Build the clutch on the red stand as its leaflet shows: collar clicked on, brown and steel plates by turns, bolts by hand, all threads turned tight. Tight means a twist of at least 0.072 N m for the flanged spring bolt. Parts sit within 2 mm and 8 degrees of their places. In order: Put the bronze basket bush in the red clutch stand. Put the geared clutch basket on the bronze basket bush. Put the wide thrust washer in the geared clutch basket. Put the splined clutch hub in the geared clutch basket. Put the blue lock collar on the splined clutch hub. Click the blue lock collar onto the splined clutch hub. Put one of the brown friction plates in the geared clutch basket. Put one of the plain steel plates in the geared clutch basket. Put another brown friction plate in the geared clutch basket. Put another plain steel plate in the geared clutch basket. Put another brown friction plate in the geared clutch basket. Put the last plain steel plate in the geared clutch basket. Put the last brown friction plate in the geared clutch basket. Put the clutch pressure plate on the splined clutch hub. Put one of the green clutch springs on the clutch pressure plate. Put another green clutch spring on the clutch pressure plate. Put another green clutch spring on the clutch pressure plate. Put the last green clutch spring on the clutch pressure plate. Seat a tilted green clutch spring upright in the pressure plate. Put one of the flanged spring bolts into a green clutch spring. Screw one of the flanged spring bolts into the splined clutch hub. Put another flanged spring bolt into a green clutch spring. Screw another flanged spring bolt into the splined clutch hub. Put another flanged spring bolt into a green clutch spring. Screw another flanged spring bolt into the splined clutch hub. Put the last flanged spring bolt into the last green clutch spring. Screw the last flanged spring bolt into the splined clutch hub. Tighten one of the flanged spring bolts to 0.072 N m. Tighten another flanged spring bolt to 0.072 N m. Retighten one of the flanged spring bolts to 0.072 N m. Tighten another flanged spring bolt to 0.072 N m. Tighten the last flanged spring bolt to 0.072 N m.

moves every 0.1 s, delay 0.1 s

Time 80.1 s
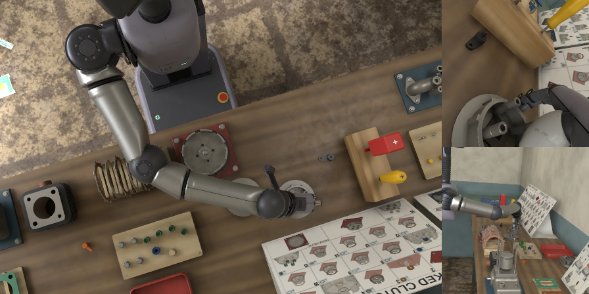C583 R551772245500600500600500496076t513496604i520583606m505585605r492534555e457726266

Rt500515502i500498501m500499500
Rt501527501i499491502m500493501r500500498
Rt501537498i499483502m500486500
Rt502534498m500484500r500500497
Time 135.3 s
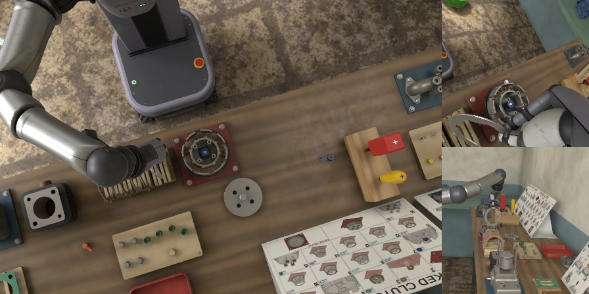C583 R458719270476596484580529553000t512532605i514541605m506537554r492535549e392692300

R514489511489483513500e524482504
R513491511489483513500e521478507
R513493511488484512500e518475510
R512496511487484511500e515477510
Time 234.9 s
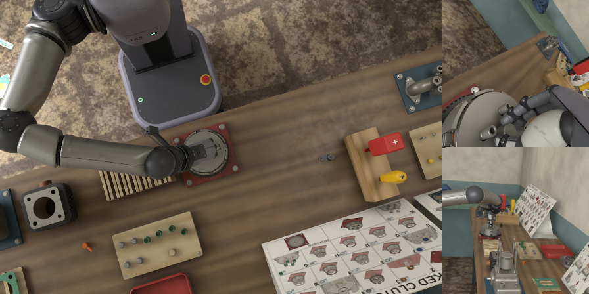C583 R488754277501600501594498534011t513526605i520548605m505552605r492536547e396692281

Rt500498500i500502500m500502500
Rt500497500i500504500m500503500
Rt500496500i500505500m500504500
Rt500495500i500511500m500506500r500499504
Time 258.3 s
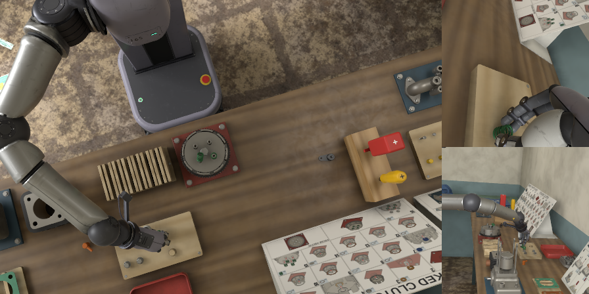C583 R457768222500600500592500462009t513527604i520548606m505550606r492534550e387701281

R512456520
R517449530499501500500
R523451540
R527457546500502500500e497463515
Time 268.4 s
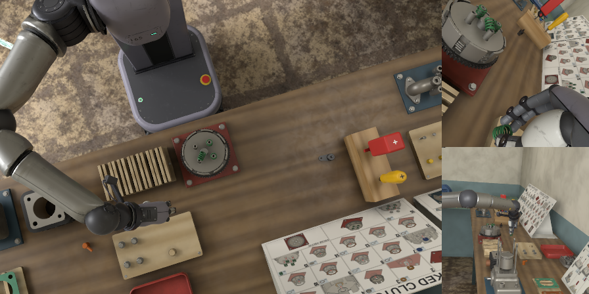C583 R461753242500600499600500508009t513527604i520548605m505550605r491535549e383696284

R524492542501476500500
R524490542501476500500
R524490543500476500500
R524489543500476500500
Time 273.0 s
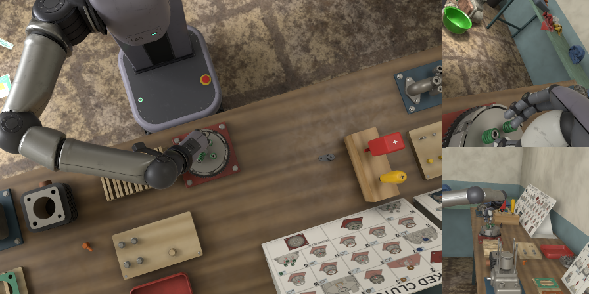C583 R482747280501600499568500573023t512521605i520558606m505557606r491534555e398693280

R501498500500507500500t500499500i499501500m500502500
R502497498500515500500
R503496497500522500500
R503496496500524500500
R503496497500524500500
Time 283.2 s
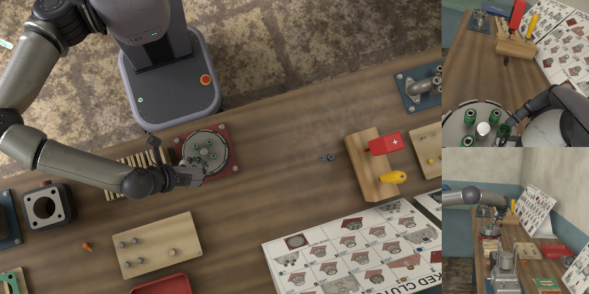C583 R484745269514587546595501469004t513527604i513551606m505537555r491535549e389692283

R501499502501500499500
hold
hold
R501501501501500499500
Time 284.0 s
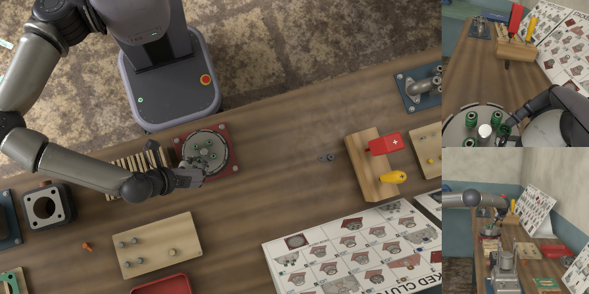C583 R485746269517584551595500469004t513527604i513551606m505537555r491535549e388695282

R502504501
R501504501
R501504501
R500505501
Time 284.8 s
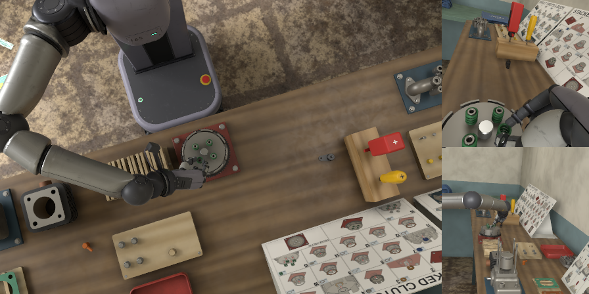C583 R485749269518583553595499469004t513527604i513551606m505537555r491535549e388698281

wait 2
R501502501
R501505501
R501507501
R501508501
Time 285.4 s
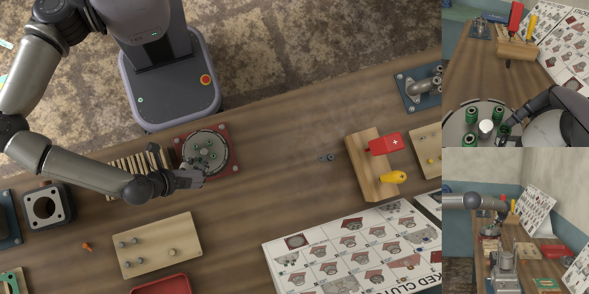C583 R485750269518583553595499469004t513527604i513551606m505537555r491535549e388698281

hold
hold
hold
hold
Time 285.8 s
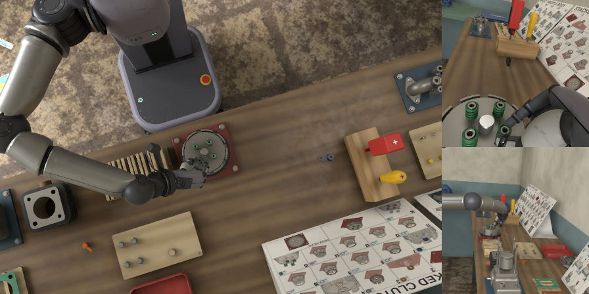C583 R485752269518583553595499469004t513527604i513550606m505537555r491535549e389699281

Rt502506499i501495498
Rt500502500i500498500
Rt500499500i500501500
Rt500498500i500502500
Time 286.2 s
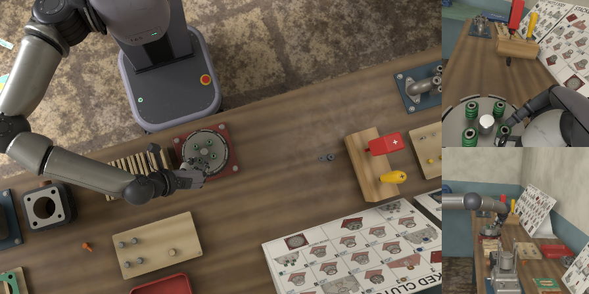C583 R485752269518583553595499469005t513526605i513551606m505537555r491535549e389699281

Rt500497500i500503500
Rt500496500i499505500
Rt500496500i499505500m500500502r500499503
Rt500498499m500500503r500499504
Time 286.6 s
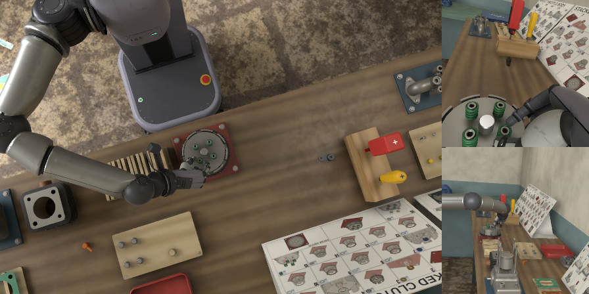C583 R485752269518583553595499469010t513523605i513554606m505537555r491535549e389699281

Rm500500503r500499504
Rr501499503
R500498501m500500502r501500502
R500492501r500500502
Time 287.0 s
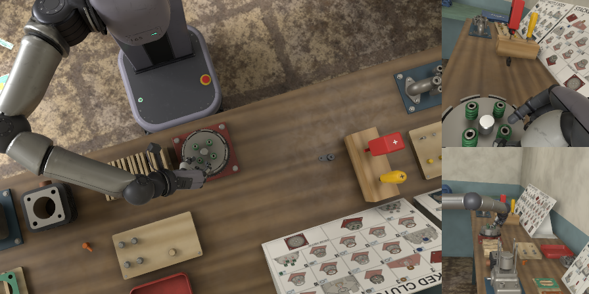C583 R485752269518583553595499469013t513521604i512558606m505537558r492534554e389699281

R500486501499500501500m500500502r500500501
R501485502494501503500m500500502
R501487503488502505500
R502490505484502506500m500500502e501472507
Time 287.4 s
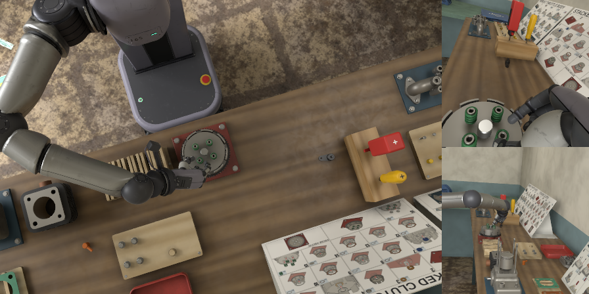C583 R485749269517585550595500468013t513521604i512558606m505536560r492534555e388697281

R502491505482502507500m500500502e503469509
R502492505481502508500
R502492505481502508500
R502492505481503508500
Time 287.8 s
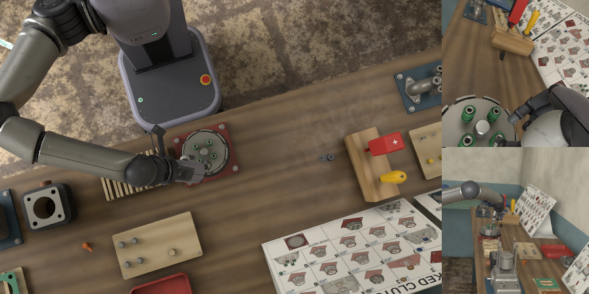C583 R485746270511595530594500466013t513521604i512558606m506536562r492534555e389686284

R502492505482503507500
R501492504482503507500
R501493504483502507500
R500495503488501505500
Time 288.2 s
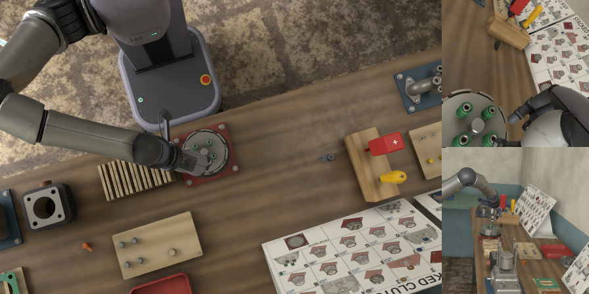C583 R485744271503600508593500463013t513521604i512558606m506536562r492534555e395671291

R501498502493501503500
R500499501
hold
hold
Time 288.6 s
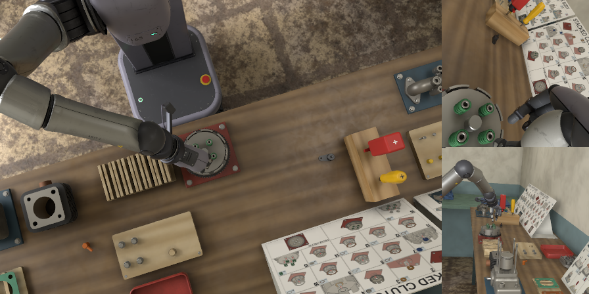C583 R485743271500600500592500462013t513521604i512558606m506536562r492534555e400663296

hold
Rt500499501i500501500m500500501
Rt500493502i501509501m499501510
Rt500482502i504520501m498510528
Rt500474500i506524500m498531540
Rt500475497i505522497m500549532
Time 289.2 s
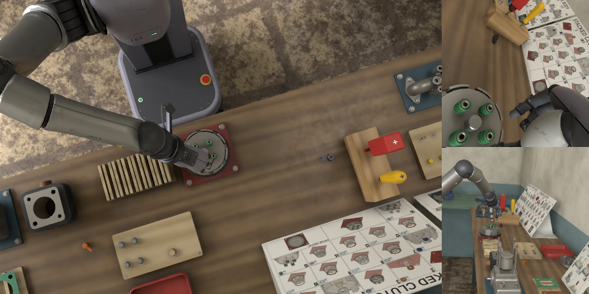C583 R485743271500600500592500462032t513511606i514571607m504539580r492534555e400663296

Ri505514497m501541516
Rm502526503
Rm501512500
hold
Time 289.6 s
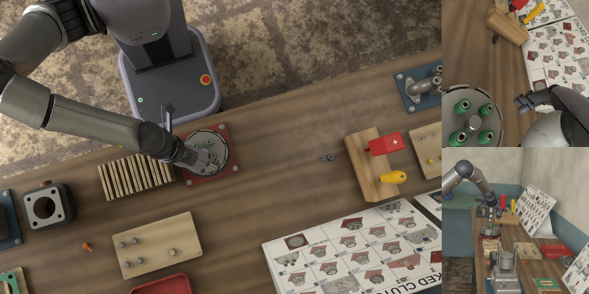C583 R485743271500600500592500462080t513491603i520588605m505585605r492534555e400663296

Rt500499500
hold
hold
R501499500e496507497
Re493511498
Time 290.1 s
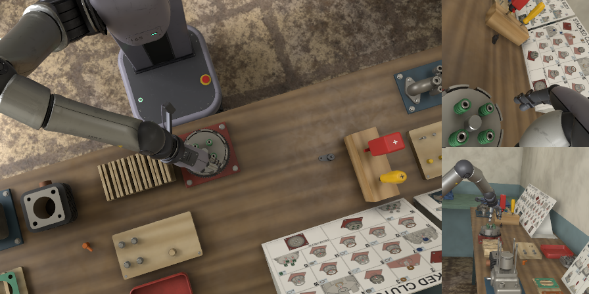C583 R485743271500600500592500462080t512489603i520589604m505590605r492534555e400663296

Re492515499
R500499501e491517502
Re491520503
Re491522503
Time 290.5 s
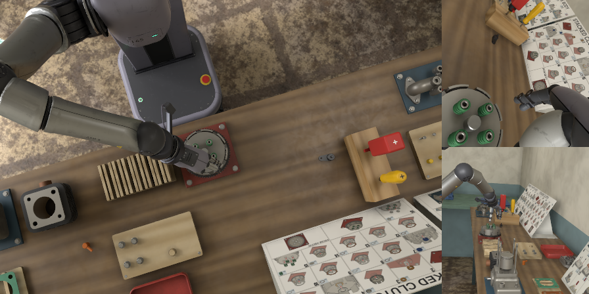C583 R485743271500600500592500462080t513489603i520589604m505590605r492534555e398667296

Re492523503
Re492523503
Re494523504
Re495521504
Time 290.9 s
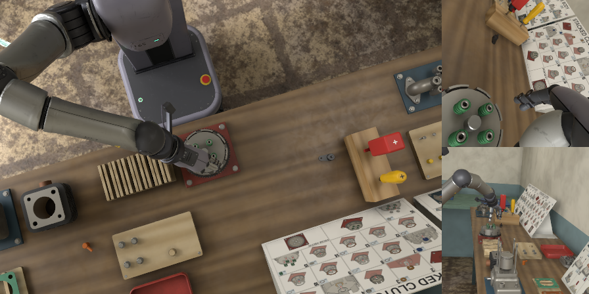C583 R485743271500600500592500462080t513489603i520589604m505590605r492534555e395675297

R501500501e496518503
Re497513502
hold
hold
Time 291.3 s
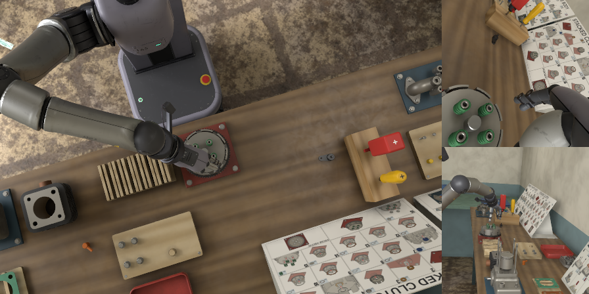C583 R485743271500600500592500462080t513489603i520589604m505590605r492534555e393682298

hold
R498501498500499500500t500501500i500499500m500499500
R486506484500493500500t500509501i500491501m500491500
R472512467500487500500t500511501i500488501m500488500
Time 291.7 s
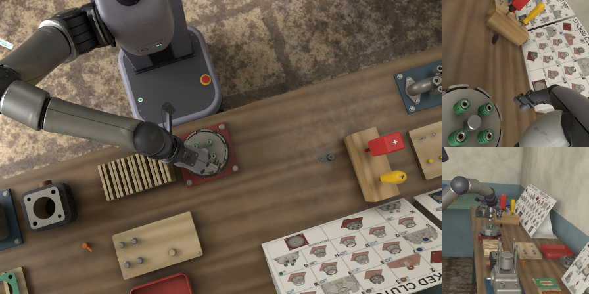C583 R484743270500600500593500463080t513490603i520588605m505589605r492534555e393682298

R460517454501483500500t500515501i500489500m500489500
R456519449500481500500t500513500i500490499m500488500
R455519449500481500500t500512500i500489500m500488500
R456518450500480500500t500513500i500488500m500488500
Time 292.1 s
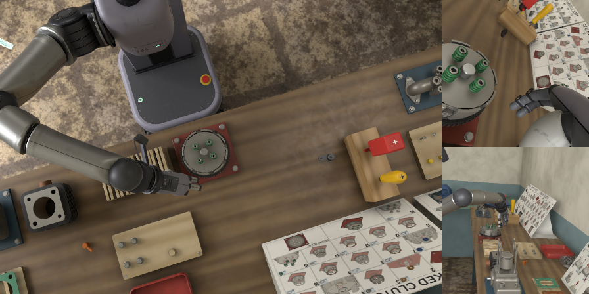C583 R472748255500600500598500481055t513506605i520573605m505574605r492534555e384695291

R456517450500480501500t500513500i500488500m500488500e497536486
R456516450499480501500t500511500i500488500m500488500e505533485
R456516450499480501500t500508500i500495500m500495500
R457517451499481500500t500503500i500495500m500494500
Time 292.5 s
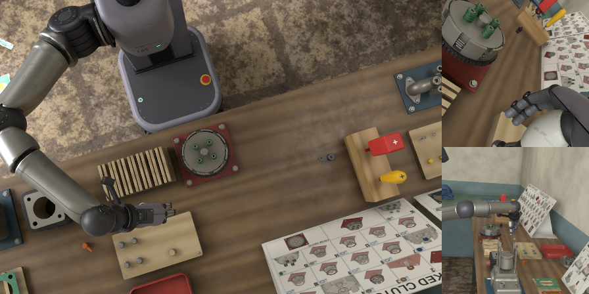C583 R457754237500600501600500505027t513520605i520559605m505560606r492534555e382708286

R461517456500483500500t500500499i500498500m500498500
R466516461499485500500t500504499i500495499m500495499r500500499
R472513468499487501500t500502500i500499500m500499500r500500501
R482508479499491501500t500506499i499498499m500497499r500500499
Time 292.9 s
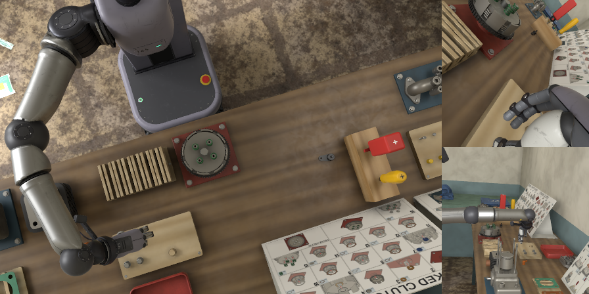C583 R443761221500600501597499525019t513523604i520555605m505555605r492534555e391716281

Rt500499500i500501500m500501500r500500501
hold
R499499500t500497501
hold
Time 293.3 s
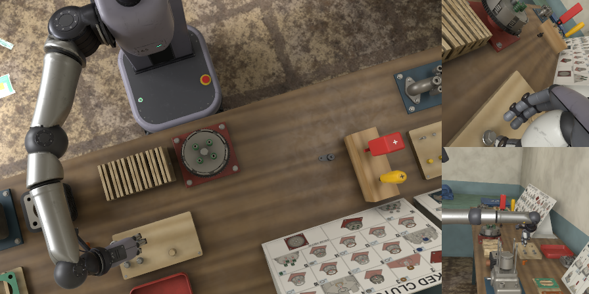C583 R440762217500600500595500531019t513524604i520555605m505556605r492534556e400720278

hold
R501509500
R500518500500501500500
R500522500
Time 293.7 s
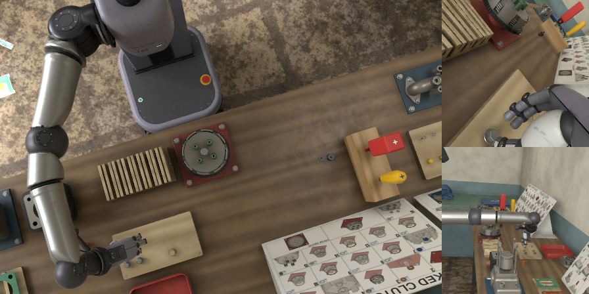C583 R440764217499600500595501531020t513523605i520555605m505556605r492534556e400721278

R500518500
R500511501
hold
hold
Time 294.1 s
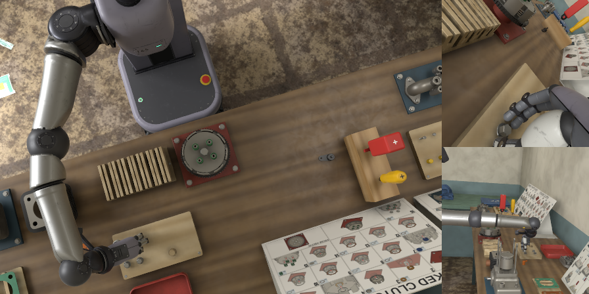C583 R440770217500600501595500530020t513523605i520555605m505556605r492534556e400723278

Rt500505500i500497500m500496500
Rt500506500i500496500m500495500
Rt500506500
Rt500505500i500496500m500495500
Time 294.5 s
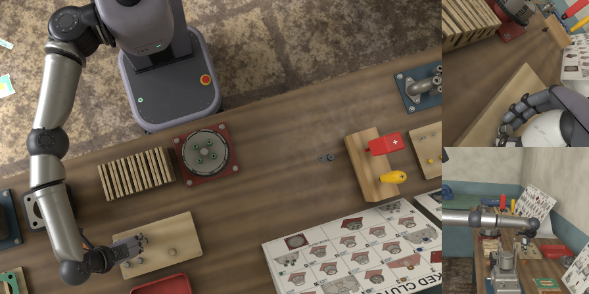C583 R440770217500600500595500530013t513527605i520552605m505552605r492534556e400724278

Rt500505500i500496500m500495500
Rt500503500i500496500m501500500
Rt500500499i500496500m500501499
Rt500503499i499500500m500498499
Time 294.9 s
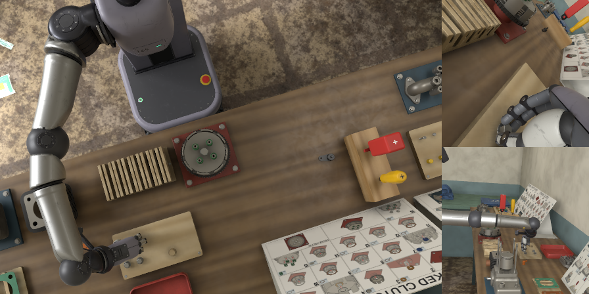C583 R440770217500600500595500530008t513529605i520549605m505551606r492534556e400724278

R501499501t500508497i499498499m500495498r500500498
Rt500508498i499499499m500495499
Rt500506499r500500497
hold
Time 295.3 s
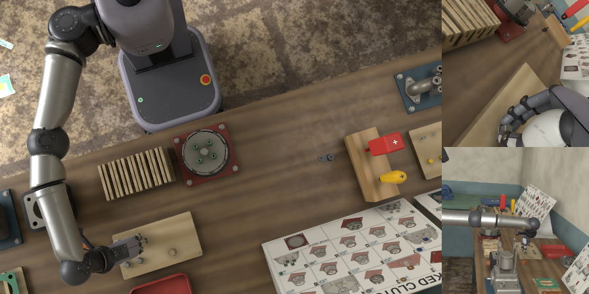C583 R440770217500600500595500530007t512531604i520549605m505552606r492534554e400724278

Rr500500498
Rr500501498
hold
hold
R501493501
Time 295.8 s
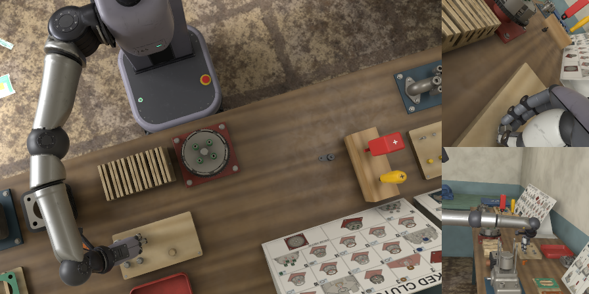C583 R440770217500600500595500530007t512531605i520549605m505551606r492535551e400724278

R502484502500499500500m500494498r500500499
R507470508499496500500
R515459516499492500500t501506498
R523453524500487500500
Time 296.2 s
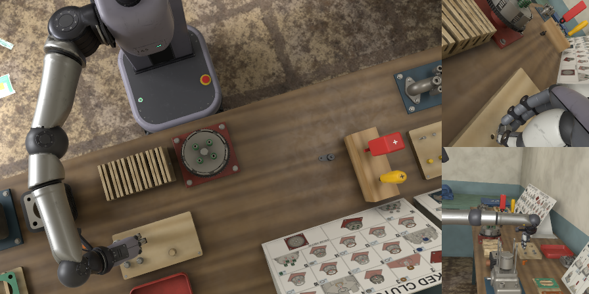C583 R441764218500600500595500532007t512531605i520549605m506551606r492535550e400721278

R529453530500483500500m499494497
R534458535500480500500
R537464538500478500500
R538474539501478500500e512488502
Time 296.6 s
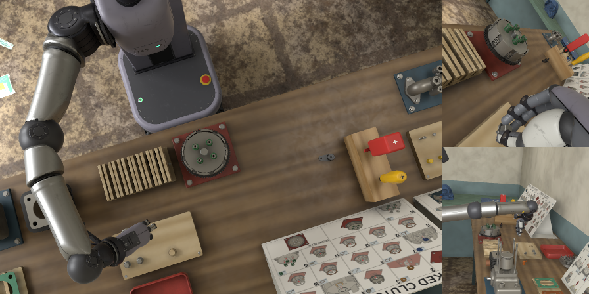C583 R451749228500600499586501551006t513531605i520549605m505551606r492535550e401713280

R538483539501478500500e512493501
R538492539500478500500e512496500
R538496540500477500500
R538498540500477500500
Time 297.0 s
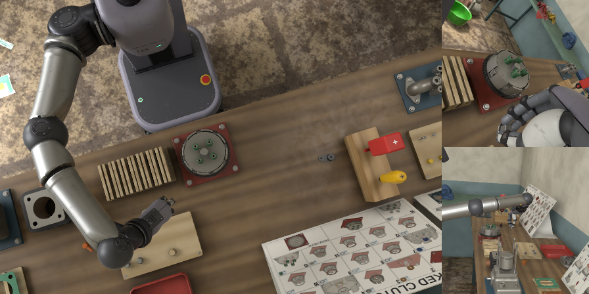C583 R463743241500600500570501572006t513531605i520549605m505551606r492535550e405709280

R539499540500478500500
R539500539500478500500
R539501540500478500500
R538502539501477500500t499506498m500494497r500501499
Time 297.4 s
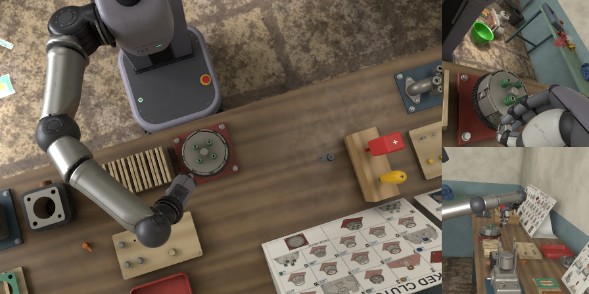C583 R476743255500600499548501588006t513531605i520549605m505551606r492535550e412708281

R538502540501477500500
R538503539501478500500
R537504538500478500500
R526503527500479499500
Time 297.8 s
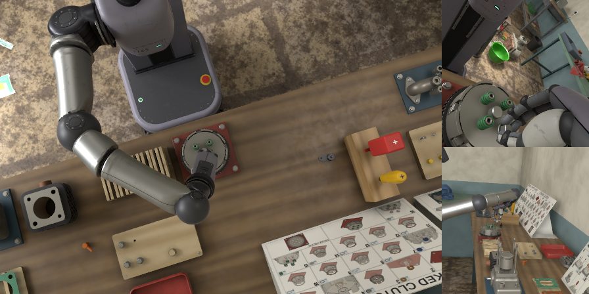C583 R489744268499600500523500597006t513531605i520549605m505551606r492536549e423707282

R513501514500480499500
R504500505500486500500
R500500501500493500500
hold
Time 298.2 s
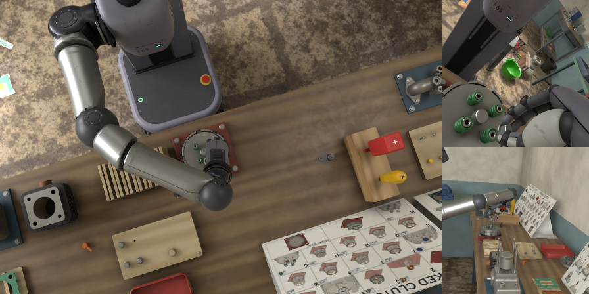C583 R494745273500600500502500600006t513531605i520549605m505551606r492536549e432708285

R500499501
R500499501
hold
R500501501
R499505501e498506497
R499508500
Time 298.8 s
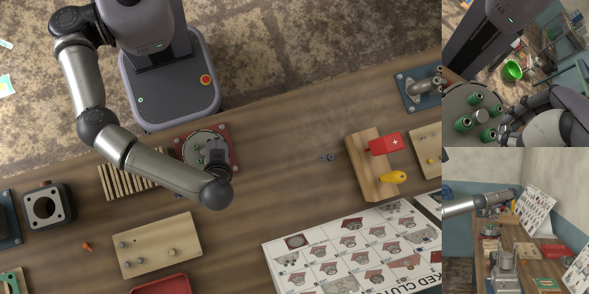C583 R494745273500600500501500600006t513531605i520549605m505551606r492536549e433708285

R499508500
R500507501
R500506501
R500505501
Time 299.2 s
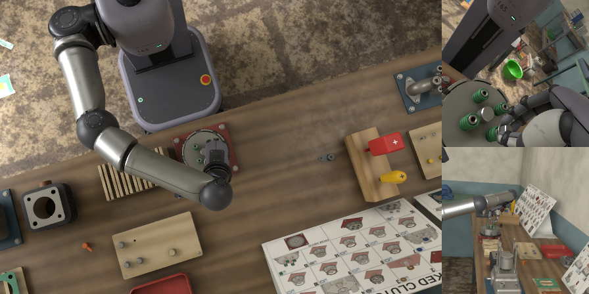C583 R494748273500600500501500600006t512531605i520549605m505551606r492536549e432710284

R500503501
hold
hold
Rt499509498m500494498
Rt499509497m500494497r500500499e499509497
